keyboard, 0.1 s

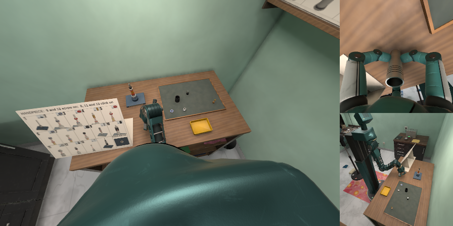R -118 650 316, 0 100 0, 64 0 -77, 23, tips 0 -22 137, 16 9 136, -16 9 136. Base. Camera 1493, 0 86 52, 100 0 0

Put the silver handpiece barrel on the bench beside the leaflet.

> z3
